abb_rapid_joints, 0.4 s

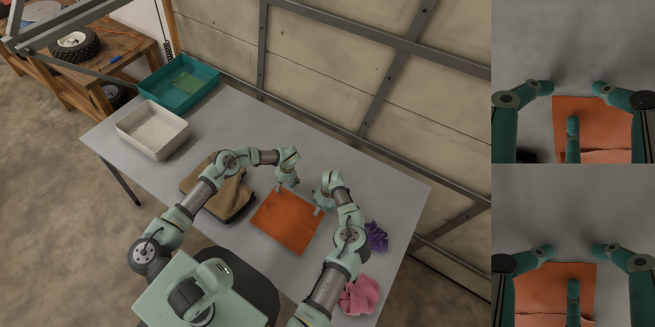R joints 92 6 -119 49 -93 80 -44, 645 -88 837, 3 0 -100, -51 -86 -2, 53, tips 0 -35 147, 30 17 147, -30 18 147. L joints 93 7 -123 51 -89 78 -44, 645 101 840, 3 0 -100, 50 -87 2, 54, tips 0 35 147, 30 -17 147, -30 -17 146. Torso joints 343. Base. Camera 30 -130 1959, 45 33 -83, 58 -81 0
T_ROB_R: MoveAbsJ [91.7,6.2,-119.2,48.8,-92.8,80.3,-43.7], vmax, fine, tool0;
T_ROB_R: g_MoveTo 53.4;
T_ROB_R: Set_thumb [0.0,-34.7,146.9];
T_ROB_R: Set_index [29.9,17.0,146.7];
T_ROB_R: Set_middle [-30.2,17.6,146.8];
T_ROB_L: MoveAbsJ [93.3,7.5,-122.6,50.5,-89.2,78.1,-44.2], vmax, fine, tool0;
T_ROB_L: g_MoveTo 53.6;
T_ROB_L: Set_thumb [0.0,34.6,146.9];
T_ROB_L: Set_index [30.3,-17.4,147.1];
T_ROB_L: Set_middle [-30.3,-17.5,146.3];
Set_torso [343.4];
Set_base [0.0,0.0,0.0];

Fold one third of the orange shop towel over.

T_ROB_R: MoveAbsJ [91.0,6.0,-119.3,47.9,-92.8,80.1,-44.1], vmax, fine, tool0;
T_ROB_R: Set_thumb [0.0,-34.1,146.8];
T_ROB_R: Set_index [29.5,16.9,146.6];
T_ROB_R: Set_middle [-29.4,17.5,146.7];
T_ROB_L: MoveAbsJ [92.4,7.0,-122.6,49.3,-89.2,77.9,-44.7], vmax, fine, tool0;
T_ROB_L: g_MoveTo 53.8;
T_ROB_L: Set_thumb [0.0,34.7,146.8];
T_ROB_L: Set_index [30.2,-17.3,147.2];
T_ROB_L: Set_middle [-30.3,-17.6,146.2];
